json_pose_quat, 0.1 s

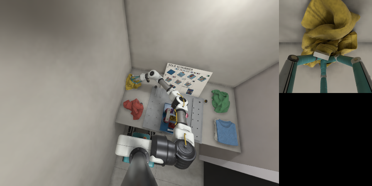R 646 195 850, 5 79 -62, -84 36 39, 1, tips 0 -6 199, -5 3 192, -10 0 196. Base. Camera 46 2 1910, 40 7 -92, 16 -99 0
{"arm": {"position": [0.646, 0.195, 0.850], "rotation": [0.232, -0.423, 0.793, 0.373], "gripper": 0.001, "thumb": [0.000, -0.006, 0.199], "index": [-0.005, 0.003, 0.192], "middle": [-0.010, 0.000, 0.196]}, "base": [0.000, 0.000, 0.000]}

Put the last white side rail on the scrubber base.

{"arm": {"position": [0.645, 0.199, 0.847], "rotation": [0.231, -0.423, 0.793, 0.373], "gripper": 0.000, "thumb": [0.000, 0.004, 0.196], "index": [-0.004, -0.003, 0.192], "middle": [0.009, -0.005, 0.189]}}
